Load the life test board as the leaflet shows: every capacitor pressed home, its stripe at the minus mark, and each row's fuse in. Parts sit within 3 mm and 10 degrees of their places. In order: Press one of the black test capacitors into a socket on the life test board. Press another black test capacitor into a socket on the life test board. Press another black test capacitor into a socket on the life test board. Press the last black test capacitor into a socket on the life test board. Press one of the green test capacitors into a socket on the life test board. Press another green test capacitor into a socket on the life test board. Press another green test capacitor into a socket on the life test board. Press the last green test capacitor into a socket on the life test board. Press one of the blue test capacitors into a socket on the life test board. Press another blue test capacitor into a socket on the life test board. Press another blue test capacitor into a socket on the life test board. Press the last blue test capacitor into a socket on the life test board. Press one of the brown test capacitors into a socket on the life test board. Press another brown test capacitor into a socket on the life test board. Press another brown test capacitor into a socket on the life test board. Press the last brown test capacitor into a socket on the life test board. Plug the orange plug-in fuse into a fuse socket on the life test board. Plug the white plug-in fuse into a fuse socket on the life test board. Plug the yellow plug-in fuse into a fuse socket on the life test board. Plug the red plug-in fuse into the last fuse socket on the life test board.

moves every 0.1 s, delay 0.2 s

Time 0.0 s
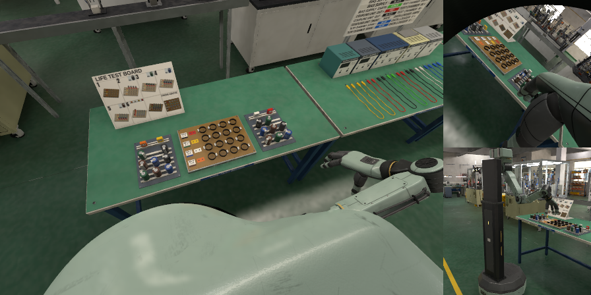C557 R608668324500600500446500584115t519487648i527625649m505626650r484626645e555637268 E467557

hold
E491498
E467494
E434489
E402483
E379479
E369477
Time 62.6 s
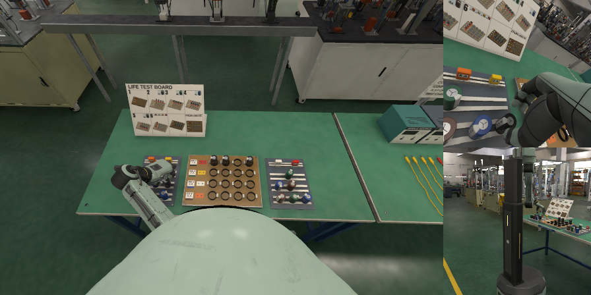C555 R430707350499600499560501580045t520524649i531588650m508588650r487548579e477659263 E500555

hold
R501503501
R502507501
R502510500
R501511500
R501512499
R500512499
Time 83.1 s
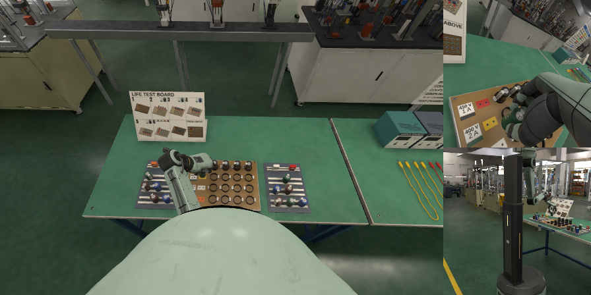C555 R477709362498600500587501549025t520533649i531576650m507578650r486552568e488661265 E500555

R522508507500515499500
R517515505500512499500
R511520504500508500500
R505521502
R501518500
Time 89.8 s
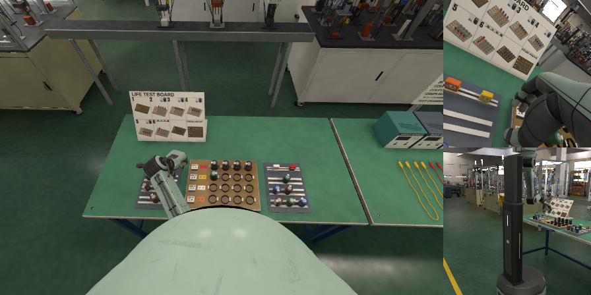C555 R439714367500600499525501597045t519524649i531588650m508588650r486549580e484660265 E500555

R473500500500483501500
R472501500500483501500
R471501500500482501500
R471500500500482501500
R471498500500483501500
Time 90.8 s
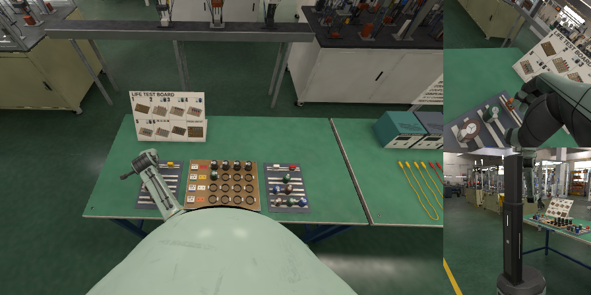C555 R408714366501600499460501592045t519524649i531588650m508588650r486549580e477657272 E500555

R488511500500491500500
R491510500500494501500
R493509499500496501500
R495505499500497501500
R498502500
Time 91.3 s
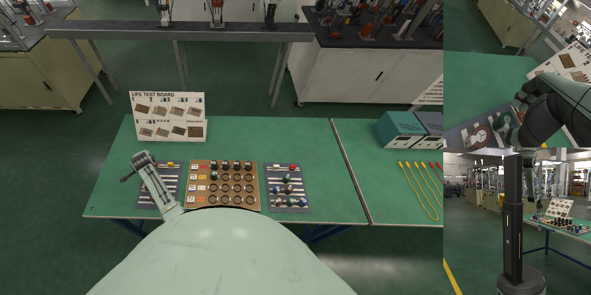C555 R401719366501600500447501585045t519524649i531588650m508588650r486549580e474655275 E500555

hold
R500500500500500500500
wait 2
R500503500
R500506500
R500509500
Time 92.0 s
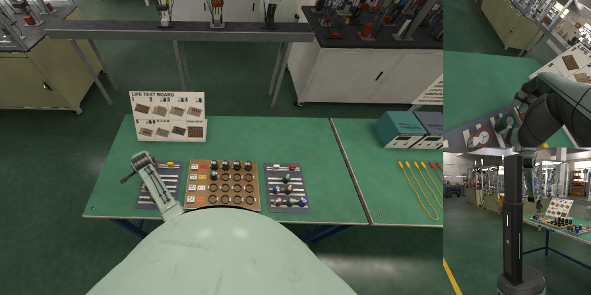C555 R401720366500600499445501584045t519524649i531588650m508588650r486549580e474655276 E500555

R500510500
R501511499
R500511500
R500510500
R500507500
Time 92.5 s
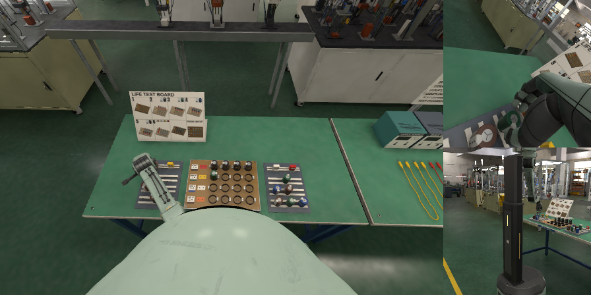C555 R401725366500600499445501584045t519524649i531588650m508588650r486549580e473655276 E500555

R501505500
R500503501
hold
hold
Rt500502500i500499500m500498500
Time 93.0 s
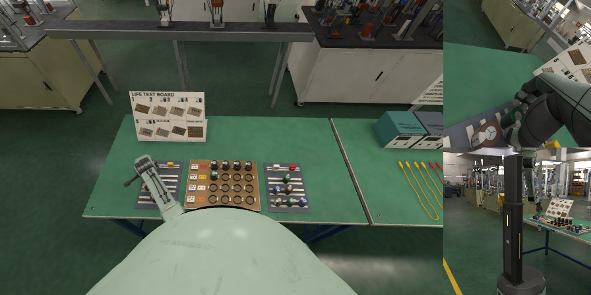C555 R401729367500600499445501584045t519524649i531588650m508588650r486549580e473654277 E500555

Rt500505500i500496500m500495500
Rt500505500m500495500
Rt500505500i500496500m500495500
Rt500504500i500496500m500495500
Rt500504500i500496500m500495500
Rt500504500i500496500m500495500
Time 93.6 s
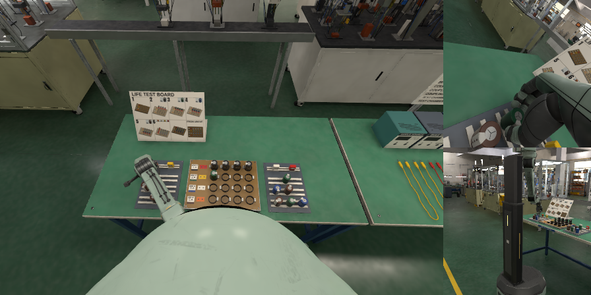C555 R401729366500600499445501584034t520530649i531583650m508582650r486549580e473654277 E500555

Rt500499500i500496501m500500499
Ri500496501
Rt500506499i499499500m500496499
Rt501519496i499495498m500491498r500500497
Rt502520495i499494497m500491497r500500496
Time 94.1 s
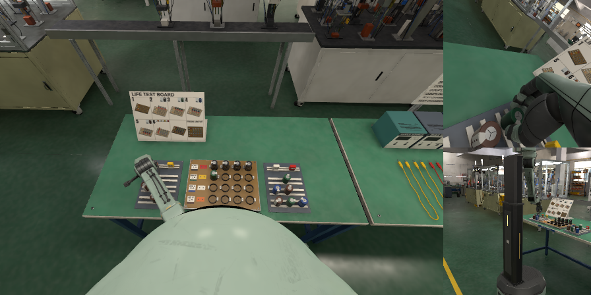C555 R401729366500600499445501584030t519530649i531578651m508579649r486549580e473654277 E500555

Rt502521494i499492497m500490496
Rt502521494i498491497m499489496r500500497
R500496500r500500497
R500491499t501520494r500500497
R500484499r500501497
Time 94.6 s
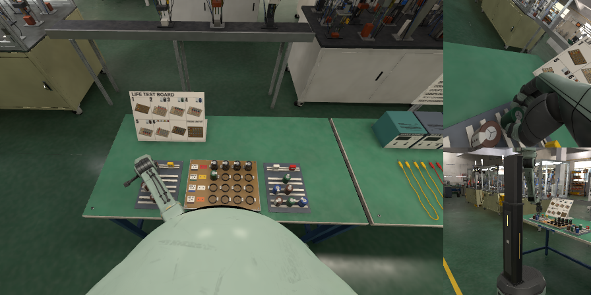C555 R401728366500600499445501584026t520533649i531579650m508578650r486549575e473654276 E500555

R501478500r500501497
R502471500
R506468500499499500500t501522493i499490497m500488495r500501497
R518471500499496499500t501525492i499488497m500487495
R531478501500494499500t501527491i499487496m500485494r500501498
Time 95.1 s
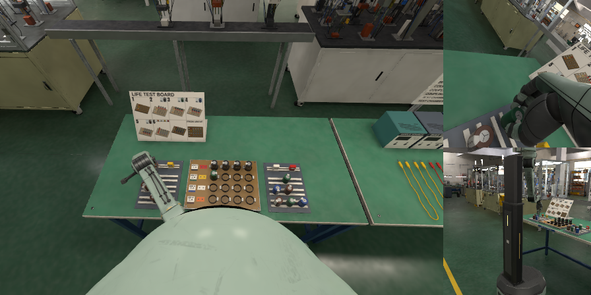C555 R401717366500600500445500584026t520533648i530579650m507578650r486550570e475656275 E500555

R540487501500494500500t501529490i498486496r500501498
R544495500499493500500r500501499
R545500500499492500500
R545501501500492500500
R544500500499493500500
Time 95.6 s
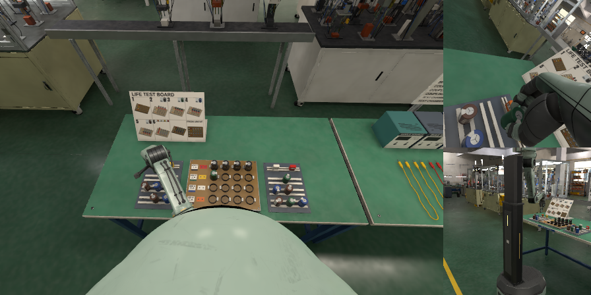C555 R420708366500600500436501577026t520534648i531578650m508578650r486551567e485659270 E500555

R544499500499493499500
R545500499500493499500
R546500499500493500500
R545501499499493500500
R544501499499493499500
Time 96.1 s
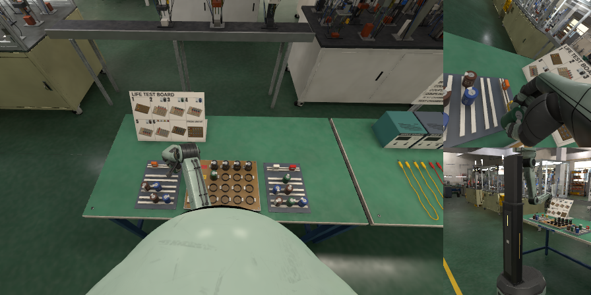C555 R445708366500600500426500567026t520534648i531579650m508578650r486551567e494661266 E500555

R544501499500492499500
R543500499500492499500
R544500499499493499500
R544500500499493499500
R544501500499493499500
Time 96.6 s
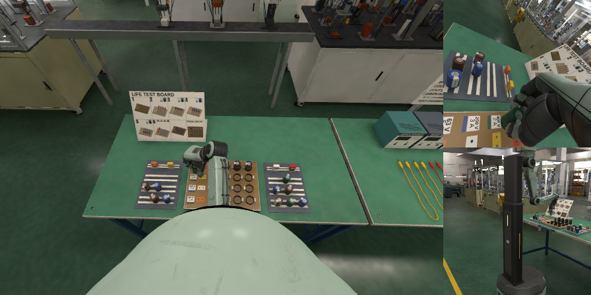C555 R472708365500600500416500554026t520534648i531578650m508578650r486551567e499661268 E500555

R544501501499493499500
R545500501499493499500
R544500501499493499500
R544500500500492500500
R544500499500493500500
